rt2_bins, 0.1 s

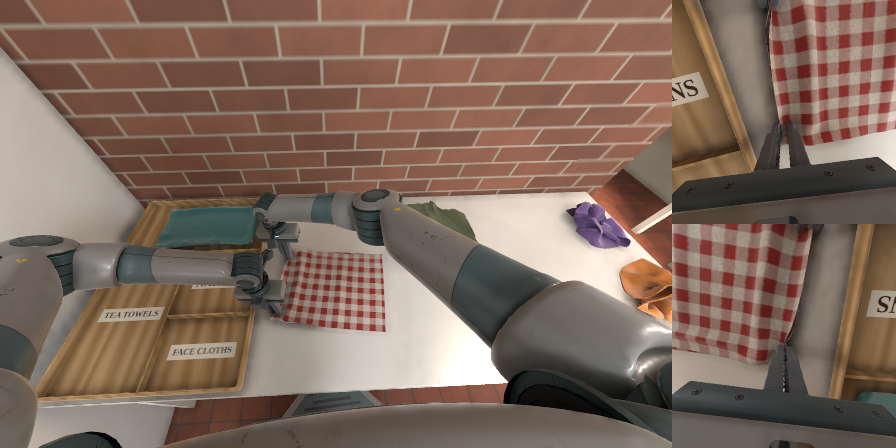R 619 113 816, -1 -7 -100, 16 98 -7, 3. L 425 152 815, -1 -7 -100, -17 -98 7, 13. Base. Head -7 51. Camera 129 -7 1581, 63 -7 -77, -11 -99 0

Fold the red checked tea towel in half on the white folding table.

0 128 128 128 128 128 128 249 128 128 128 128 128 128 247 128 128 128 128 128
